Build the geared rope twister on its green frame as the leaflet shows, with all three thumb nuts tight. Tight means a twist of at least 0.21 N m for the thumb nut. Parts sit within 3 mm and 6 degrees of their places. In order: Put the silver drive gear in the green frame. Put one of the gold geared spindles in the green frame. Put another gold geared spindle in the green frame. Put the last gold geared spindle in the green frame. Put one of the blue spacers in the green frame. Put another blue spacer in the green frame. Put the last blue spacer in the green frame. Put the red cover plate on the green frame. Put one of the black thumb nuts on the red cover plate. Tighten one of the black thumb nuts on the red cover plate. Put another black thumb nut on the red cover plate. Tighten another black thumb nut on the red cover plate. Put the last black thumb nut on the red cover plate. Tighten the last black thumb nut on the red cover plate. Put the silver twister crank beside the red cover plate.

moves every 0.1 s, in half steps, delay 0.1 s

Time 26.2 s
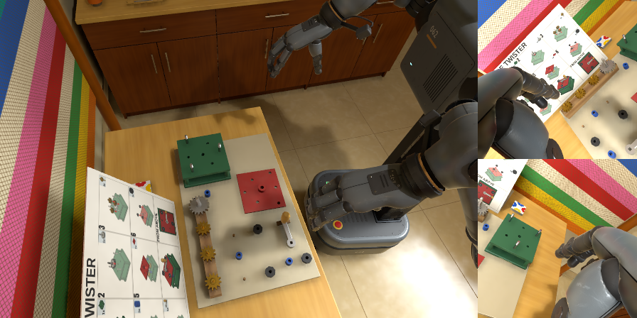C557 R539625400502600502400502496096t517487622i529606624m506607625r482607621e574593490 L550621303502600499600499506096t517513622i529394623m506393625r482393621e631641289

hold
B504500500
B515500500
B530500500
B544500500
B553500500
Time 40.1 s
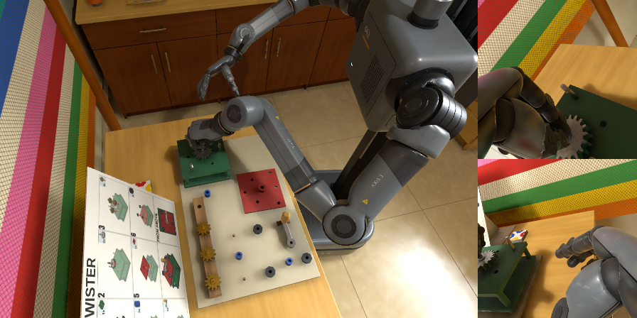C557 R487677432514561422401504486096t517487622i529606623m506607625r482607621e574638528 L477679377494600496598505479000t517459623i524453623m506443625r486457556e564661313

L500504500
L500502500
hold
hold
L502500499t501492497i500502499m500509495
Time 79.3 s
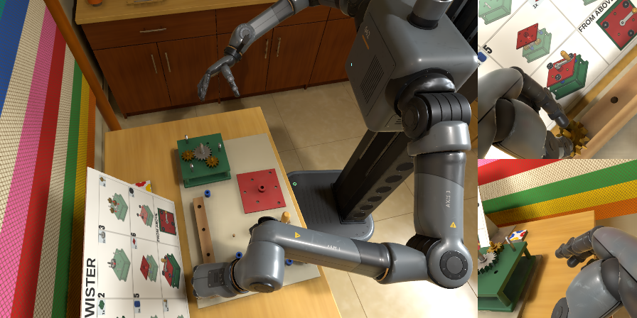C557 R487677432514561422401504486096t517487622i529606623m506607625r482607621e573638528 L488687283501600499600499505001t517466624i525441625m506456575r487459567e601648288

Lt500495500i500505500
Lt500500499i500505500
Lt501495498i500504498
Lt501490497i499509496m500500497r500500497
Lt501487496i499510495
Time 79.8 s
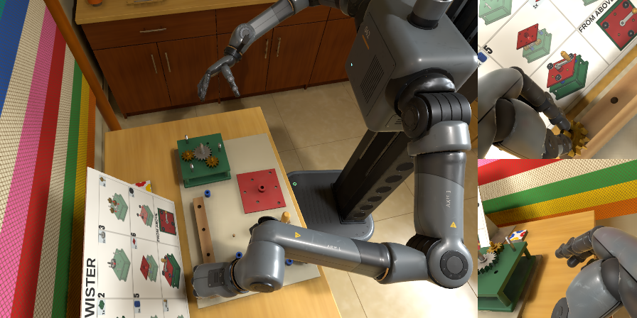C557 R487677432514561422401504486096t517487622i529606623m506607625r482607621e573638528 L488687283501600499600499505000t517464624i524445625m506456575r487459567e601648288

Lm500500497r500500497
Lm500500497r500500497
Lt503489497m500500497r500500497
Lt504489497i499510496m500500497r500500497
hold
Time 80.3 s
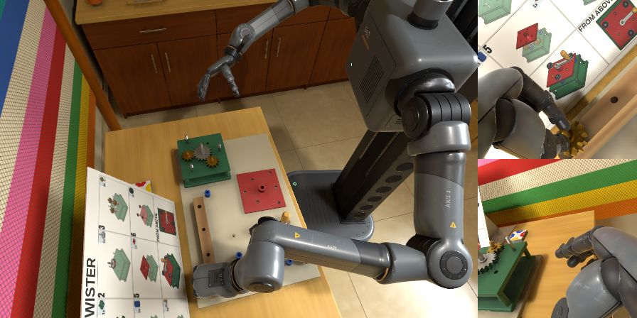C557 R487677432514561422401504486096t517487622i529606623m506607625r482607621e573638528 L488687283501600499600499505000t515462623i524445624m506456569r487459561e601648288

L500498500i499511495m500500497r500500497
L500496500t504488496m500500497
L500490500i499512495m500500497r500499497
L500486500m500500497
L501484502m500499498r500499499
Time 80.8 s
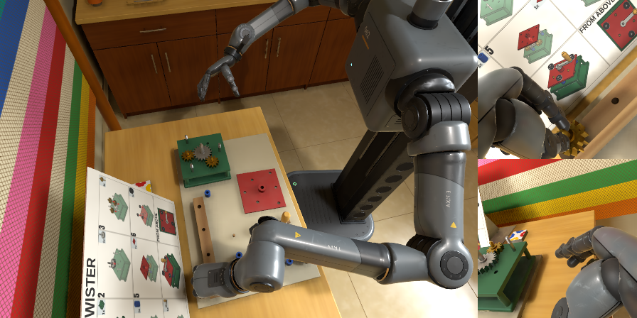C557 R487677432514561422401504486096t517487622i529606623m506607625r482607621e573638528 L488686283501600499600499505000t515462623i524445624m506456565r487459557e601647288

L501480502
L500476500t505488496r500499499
L500474500
L500472500
L500470500
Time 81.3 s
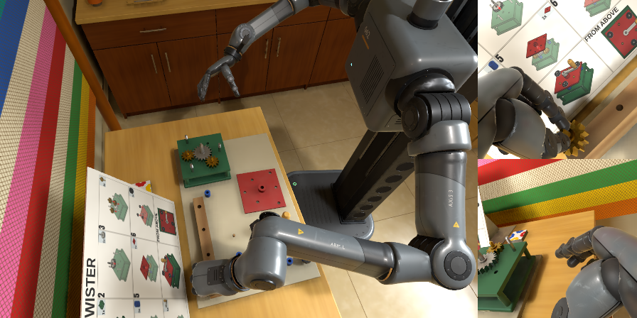C557 R487677432514561422401504486096t517487622i529606623m506607625r482607621e573638528 L488680283501600499600499506000t516462623i524445624m506455563r486457556e600645287

L500468500
L500464500
L499460503
L500458512
L498458527
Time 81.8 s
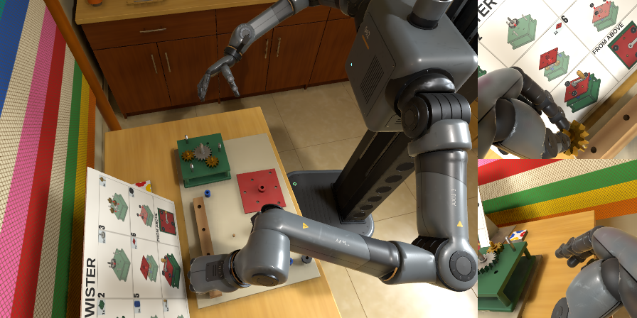C557 R487677432514561422401504486096t517487622i529606623m506607625r482607621e573638528 L488670284501600499600499505000t516462623i524445624m506455563r486457556e599642285

L496460543
L494462555
L494464570
L492468582
L490472591
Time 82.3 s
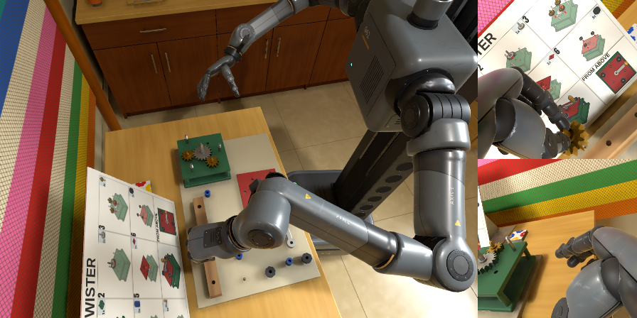C557 R487677432514561422401504486096t517487622i529606623m506607625r482607621e573638528 L486660301501600499600499506000t516462623i524445624m506455563r486457556e594640285

L491476595
L491480595
L491484595
L490488593
L490492593
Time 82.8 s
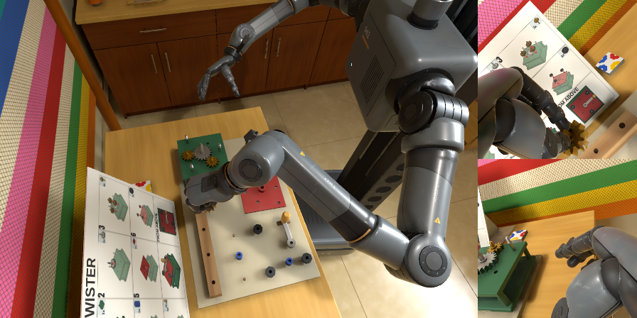C557 R487677432514561422401504486096t517487622i529606623m506607625r482607621e573638528 L484656326502600499600499506000t516462623i524445624m506455563r486457556e582640288

L491494595
L492494597
L492496597
L491498595
L491498595
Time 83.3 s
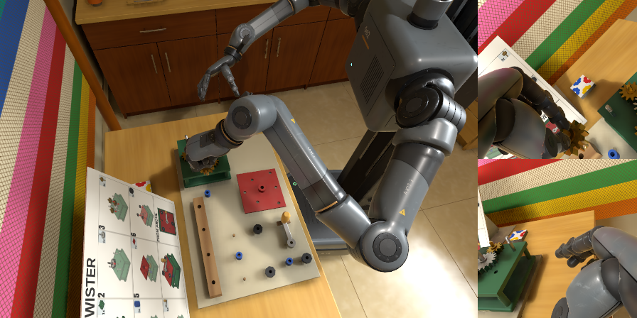C557 R487677432514561422401504486096t517487622i529606623m506607625r482607621e573638528 L482655352502600499600499506000t516462623i524445624m506455563r486457556e566643296

L491498592
L493498587
L492500582
L494502577
L493504568e463498539
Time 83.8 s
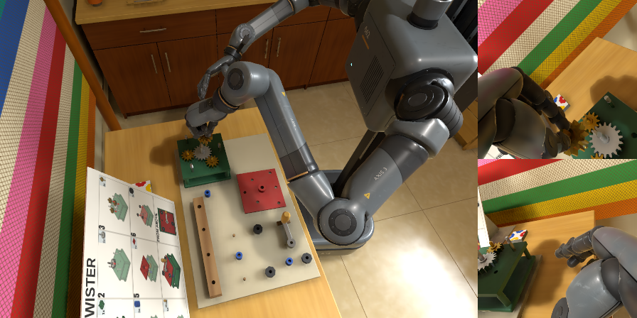C557 R487677432514561422401504486096t517487622i529606623m506607625r482607621e573638528 L480655375502600499600498506000t516462623i524445624m506455563r486457556e551644310

L494506555
L496514543
L498522532
L498528520
L501532509
